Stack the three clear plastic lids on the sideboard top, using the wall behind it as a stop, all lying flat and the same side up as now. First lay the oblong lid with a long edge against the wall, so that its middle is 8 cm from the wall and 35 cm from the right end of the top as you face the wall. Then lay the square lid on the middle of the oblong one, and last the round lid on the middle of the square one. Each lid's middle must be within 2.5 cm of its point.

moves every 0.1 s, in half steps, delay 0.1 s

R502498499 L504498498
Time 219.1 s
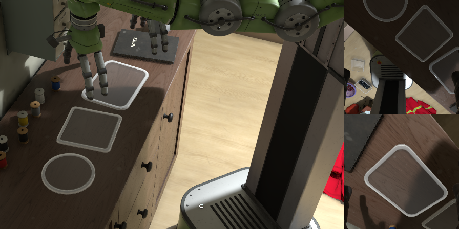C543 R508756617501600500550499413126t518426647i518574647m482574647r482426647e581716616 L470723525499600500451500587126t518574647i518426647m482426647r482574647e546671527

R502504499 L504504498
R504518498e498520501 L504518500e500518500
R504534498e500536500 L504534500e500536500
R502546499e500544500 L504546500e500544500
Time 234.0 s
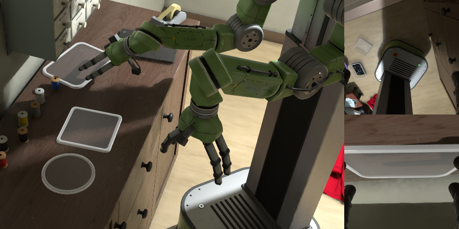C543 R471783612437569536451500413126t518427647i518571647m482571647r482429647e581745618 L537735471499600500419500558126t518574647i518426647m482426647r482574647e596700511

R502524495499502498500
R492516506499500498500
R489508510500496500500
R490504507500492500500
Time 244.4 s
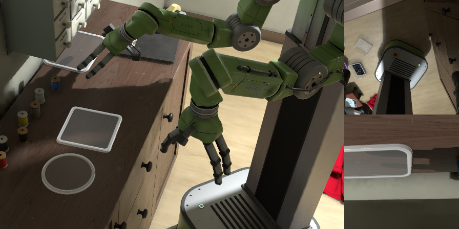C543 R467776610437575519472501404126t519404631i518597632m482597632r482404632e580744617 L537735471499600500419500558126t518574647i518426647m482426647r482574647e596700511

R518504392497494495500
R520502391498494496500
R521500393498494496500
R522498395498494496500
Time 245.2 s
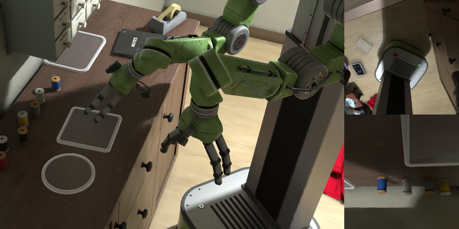C543 R476777563440579514479501402126t519404631i518597632m482597632r482404632e567743608 L537735471499600500419500558126t518574647i518426647m482426647r482574647e596700511

R518500421498494496500
R516500440
R510500469
hold
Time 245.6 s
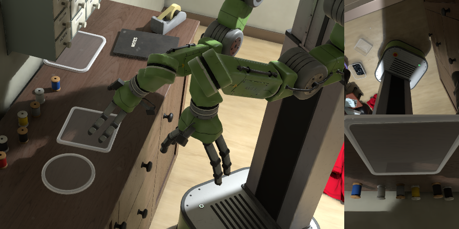C543 R480778546441580511482501402126t519404631i518597632m482597632r482404632e563741599 L537735470499600500419500558126t518574647i518426647m482426647r482574647e596700511

hold
hold
hold
hold
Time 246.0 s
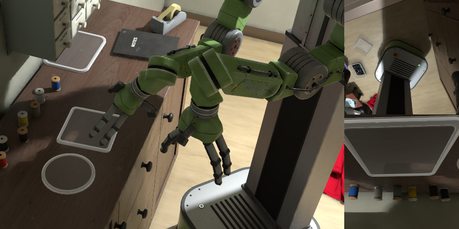C543 R480778544441580510483500401126t519404631i518597632m482597632r482404632e562741599 L537735471499600500419500558126t518574647i518426647m482426647r482574647e597700511

R498500501
hold
hold
hold
R484508508501500506500i500498501m500499500r500502501
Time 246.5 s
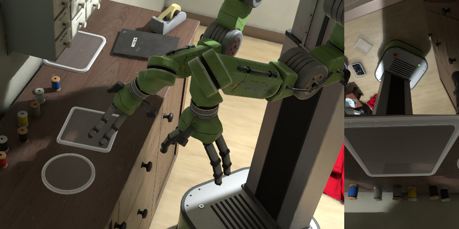C543 R480778544441580510483500401126t519404631i518597632m482597632r482404632e562741599 L537735470499600500419500558126t518574647i518426647m482426647r482574647e596700511

R464518512503500512500t500505503i500490506m500491505r500509506
R451524514503500516500t500501501i500498502m500499501r500502502
R449528513502500519500t500506504i500490506m500491506r500510506
R460530510502498514500t500499500i500504497m500503498r500497497
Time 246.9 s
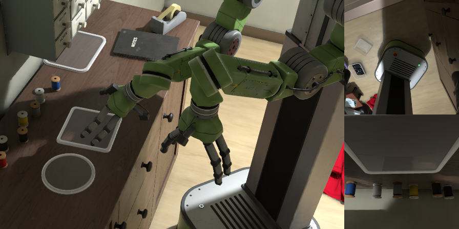C543 R473781546436575512483501402126t519407633i518591636m482592635r482409636e561742599 L537735471499600500419500558126t518574647i518426647m482426647r482574647e596700511

R476528505501498511500
R488524503i500506496
R496518502r500497498
R500510500
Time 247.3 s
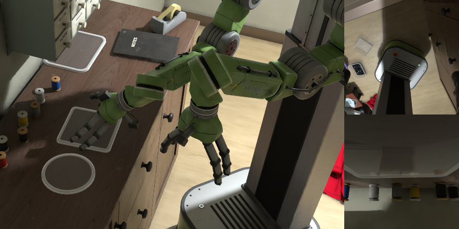C543 R466788548430570513483501401126t519406633i518594634m482594634r482407634e560742598 L537735470499600500419500558126t518574647i518426647m482426647r482574647e597700511

hold
hold
hold
Rt500505504i500494503m500494503r500506504
Rt500510508i500489507m500489507r500511507
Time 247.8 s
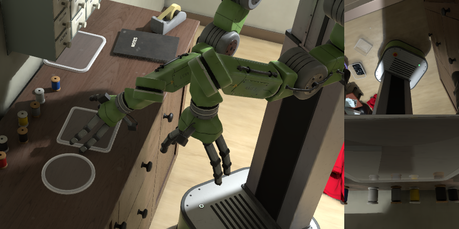C543 R466789547430570512483500401126t519407634i518594634m482594634r482407634e560742598 L537735470499600500419500558126t518574647i518426647m482426647r482574647e597700511

Rt500502501i500496502m500496502r500505502
Rt500501500i500499501m500499501r500502501
R501500502t500505503i500497503m500497503r500503502
Rt500503503i500497503m500497503r500501502
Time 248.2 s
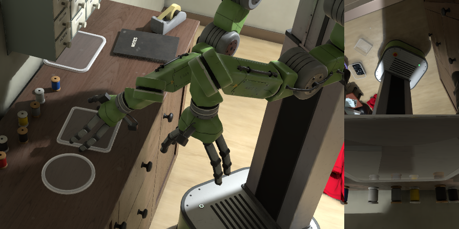C543 R466789547430570512483500401126t519411636i518589637m482589637r482413637e560742598 L537735471499600500419500558126t518574647i518426647m482426647r482574647e597700511

Rt500503503i500495504m500495504r500502503
Rt500501500i500496502m500497501r500499500
Rt500502501i500494503m500496502r500503501
Rm500497501
Rt500505503i500493504m500495503r500504502
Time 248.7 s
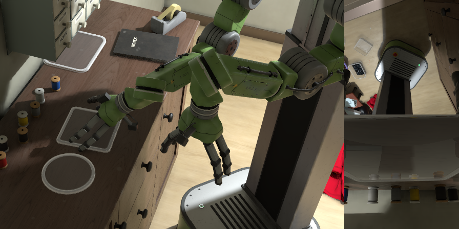C543 R466789547430570512483500401126t518412638i518587639m482582641r482416640e560742598 L537735470499600500419500558126t518574647i518426647m482426647r482574647e596700511

Ri500494503
R501496502t500504502m500498501r500501501
R501492502
R500484504
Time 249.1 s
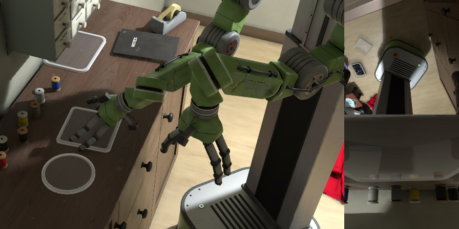C543 R466789548430570512483500401126t518413639i518586639m482579643r482418642e560742598 L537735470499600500419500558126t518574647i518426647m482426647r482574647e596700511

R504474514i500495503
R509468529m500501500
R514474553
R516484576500502500500
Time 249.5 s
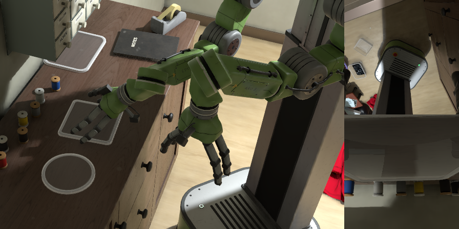C543 R467783552430570512483500401126t518413638i518587639m482580643r482418642e562743601 L537735470499600500419500558126t518574647i518426647m482426647r482574647e597700511

R520492594500504500500
R519496602501504502500i500495502
R519498606501504502500
R519500606
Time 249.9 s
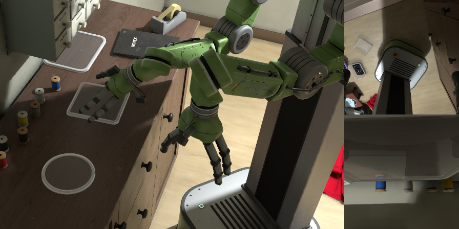C543 R471782575430570513481500402126t518413638i518586639m482580643r482418642e575745616 L537735471499600500419500558126t518574647i518426647m482426647r482574647e596700511

R519500606502504499500
R519498606503506501500
R517498607501506502500
R512500607
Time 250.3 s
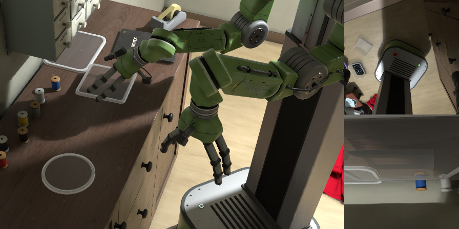C543 R475782596430570515479500402126t518413638i518586639m482580643r482418642e585744621 L537735471499600500419500558126t518574647i518426647m482426647r482574647e596700511

R502502607501504502500
R486502606503506501500
R465502600
R447502591
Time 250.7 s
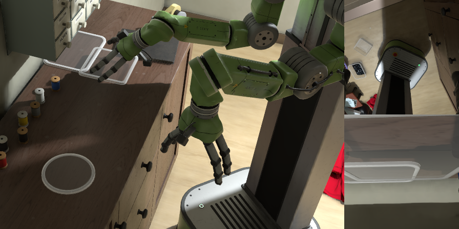C543 R473782619431570517477500403126t518413638i518586639m482580643r482418642e593743619 L538735471499600500419500558126t518574647i518426647m482426647r482574647e596700511

R437500582500504500500
R433498573
R432500558
R436504543
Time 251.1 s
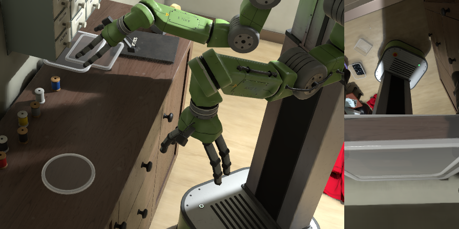C543 R459783636431570518475500403126t518413638i518586639m482580643r482418642e581744615 L537735471499600500419500558126t518574647i518426647m482426647r482574647e596700511

R440508528
R442508518
R455510512
R477512507
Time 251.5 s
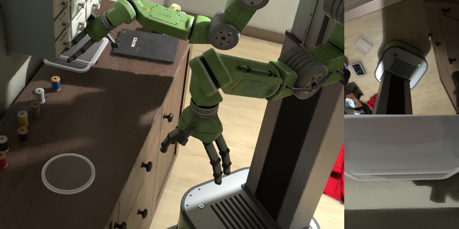C543 R446785642431570518475500403126t518413638i518586639m482580643r482418642e566744617 L537735471499600500419500558126t518574647i518426647m482426647r482574647e596700511

R492510502
hold
R502500499
hold
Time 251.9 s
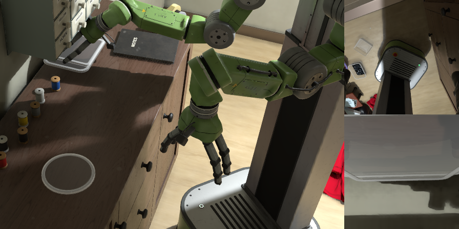C543 R444787643431570518475500403126t518413638i518586639m482580643r482418642e563744618 L537735471499600500419500558126t518574647i518426647m482426647r482574647e596700511

hold
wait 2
R504498498
hold
hold
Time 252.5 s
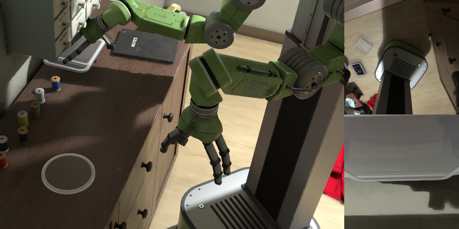C543 R444787643431570518475500403126t518413638i518586639m482580643r482418642e563744618 L537735471499600500419500558126t518574647i518426647m482426647r482574647e596700511

hold
Rt500502501i500498501
R503496501t500501500i500500501
Rt500499499i500501499m500501499r500499499
Rt500498499i500501499m500502499r500498499
R502498499t500497498i500502498m500503498r500497498
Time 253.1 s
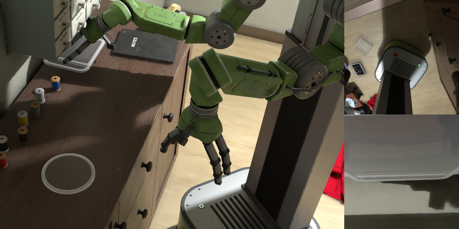C543 R444787643431570518475500403126t518412638i518587639m482580643r482418641e563744618 L537735471499600500419500558126t518574647i518426647m482426647r482574647e596700511

Rt500497497i500503497m500504497r500496497
Rt500493494i500508495m500513491r500490493
Rt500495496i500506496r500490494
Rt500497498
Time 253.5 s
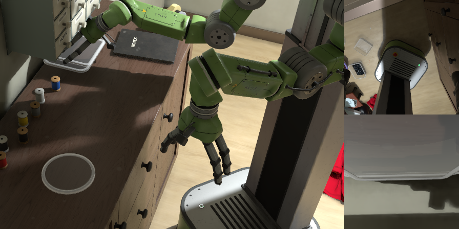C543 R444787642431570518475500403126t518406632i518594634m482591636r482409636e563744618 L537735471499600500419500558126t518574647i518426647m482426647r482574647e596700511

hold
Rr500499499
R503496501
R509490500
R520480495
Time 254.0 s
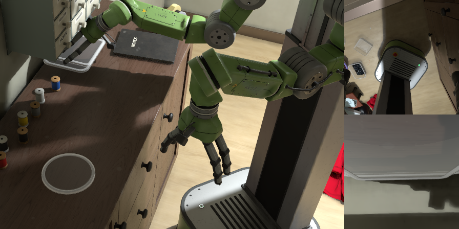C543 R444786642431570518475500403126t518405632i518595633m482594634r482406634e563744618 L537735471499600500419500558126t518574647i518426647m482426647r482574647e596700511

R533472485
R546466467499500498500
R560464448500500496500
R566466434500500496500
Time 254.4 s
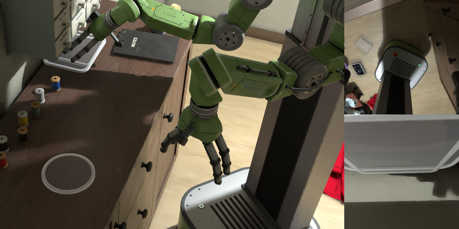C543 R452780637432571518475500403126t518405632i518595633m482594634r482406633e569744617 L537735471499600500419500558126t518574647i518426647m482426647r482574647e596700511

R563474422498498496500
R552480414497494495500
R540486406497490495500
R524492400498484496500
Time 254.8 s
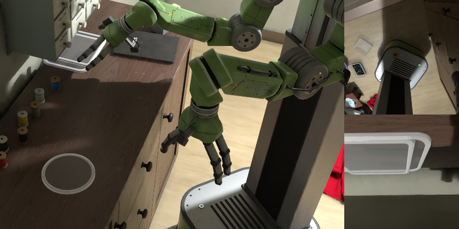C543 R465775620434573516477501403126t518405632i518595633m482594634r482406633e581744616 L537735471499600500419500558126t518574647i518426647m482426647r482574647e596700511

R513498397498480496500
R505502394498480496500
R503502393498478496500
R501502394498476496500
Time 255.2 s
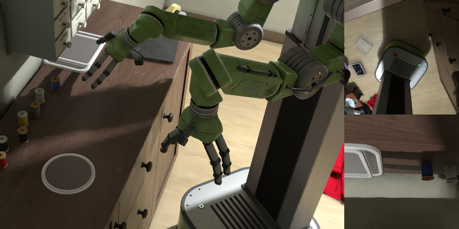C543 R468775597434575507491501400126t518405632i518595633m482594634r482406633e581743618 L537735471499600500419500558126t518574647i518426647m482426647r482574647e596700511

R502500395498478496500
R502498395498478496500
R504500395498476496500
R504502395498476496500
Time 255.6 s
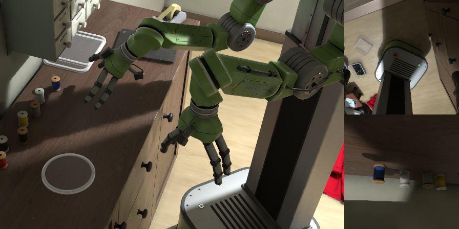C543 R468775574436577496507501400126t518405632i518595633m482594634r482406633e574743615 L537735471499600500419500558126t518574647i518426647m482426647r482574647e596700511

R504502395498478496500
R502500395499478498500
R503498397499478498500
R505496396498478496500
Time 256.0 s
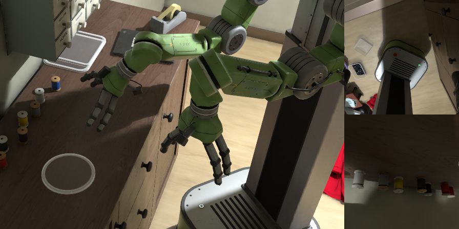C543 R469776551439578487523501403126t518405632i518595633m482594634r482406633e566743609 L537735471499600500419500558126t518574647i518426647m482426647r482574647e596700511

R506496395498478496500
R506500395498478496500
R505500396501478497500
R503500397501478497500
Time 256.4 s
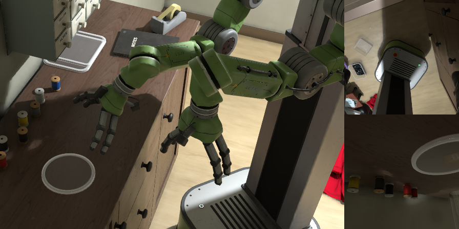C543 R470776528443579478538501407126t518405632i518595633m482594634r482406633e558740598 L537735471499600500419500558126t518574647i518426647m482426647r482574647e597700511

R502500411499480498500
R503498430499484498500
R504498456499490498500
R503498483
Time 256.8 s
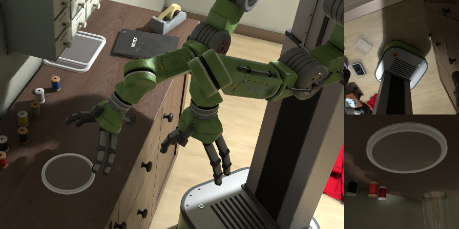C543 R470776510448580471549501413126t518405632i518595633m482594634r482406633e552736588 L537735470499600500419500558126t518574647i518426647m482426647r482574647e597700511

R501498497
hold
hold
hold
hold
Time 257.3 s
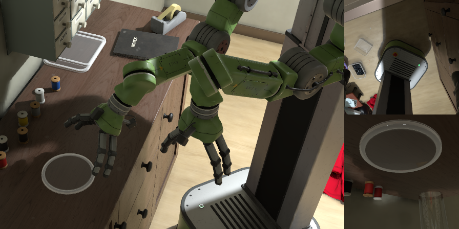C543 R470776509448580471550501413126t518405632i518595633m482594634r482406633e551735586 L537735470499600500419500558126t518574647i518426647m482426647r482574647e597700511

hold
R502498504
hold
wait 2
R483508492496498506500t500505504i500495503m500495504r500505503
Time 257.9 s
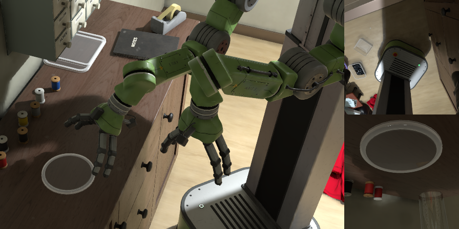C543 R470776509448580471550501413126t518405632i518595633m482594634r482406633e551735586 L537735470499600500419500558126t518574647i518426647m482426647r482574647e597700511

R466518485492498511500
R455526479492500515500t500505504i500495503r500505503
R451530476491502518500t500504503i500496503m500496502r500504503
R464532484491500513500t500502501i500494503m500493504r500505503
